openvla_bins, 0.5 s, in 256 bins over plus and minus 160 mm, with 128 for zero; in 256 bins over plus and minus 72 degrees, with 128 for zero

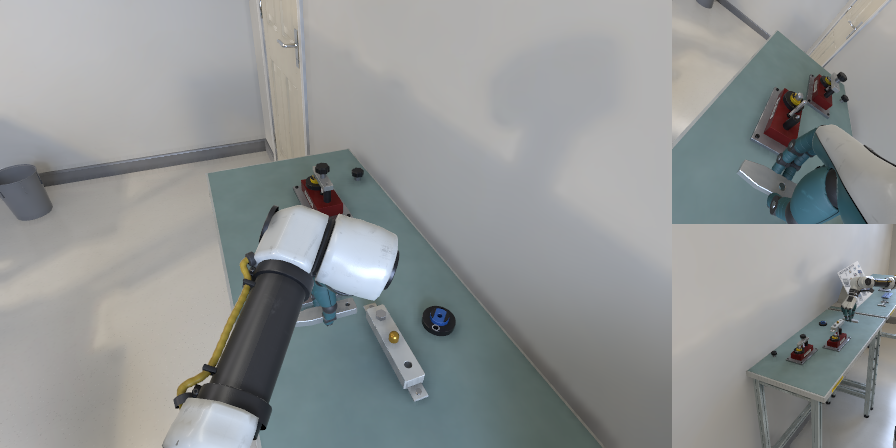R -16 129 581, 0 79 61, -23 -59 77, 19, tips 15 28 124, 24 61 126, 7 62 125, -10 42 56, -22 41 51. Base. Camera 548, 0 -79 -62

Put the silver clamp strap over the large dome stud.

119 98 143 128 156 150 10 129 128 128 128 128 128 128 128 129 128 129 127 128 129 128 128 128 128
